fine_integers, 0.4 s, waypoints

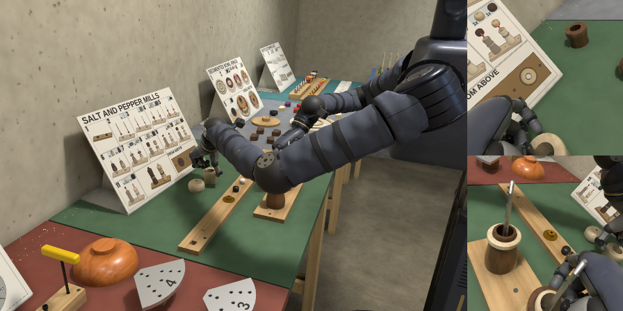R 400 -26 74, -21 25 -95, 77 64 0, 28, tips 17 18 107, 16 78 108, 6 45 65, -10 42 57, -22 41 52. L 648 13 36, -10 -18 -98, -89 46 1, 38, tips 16 -10 114, 15 -84 115, 7 -43 74, -10 -40 66, -21 -39 59. Base. Camera 119 1014 579, 38 -84 -39, -91 -41 2
40042,-2606,7370,-11994,-25699,-1966,2843,1662,1786,10665,1609,7788,10753,600,4469,6459,-973,4210,5744,-2153,4095,5246,64753,1346,3567,15342,-25246,1559,3830,1555,-1024,11439,1524,-8373,11482,665,-4334,7412,-954,-3995,6635,-2116,-3927,5949,0,0,0

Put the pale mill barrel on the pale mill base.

40109,-2681,7843,-11993,-25697,-1965,3694,1559,1143,11177,1498,8295,11441,601,4423,6660,-976,4167,5930,-2127,4096,5248,64978,1259,2239,15371,-25257,1584,3783,1548,-1017,11438,1500,-8303,11447,666,-4337,7368,-955,-4003,6592,-2098,-3927,5958,-48,1,-6
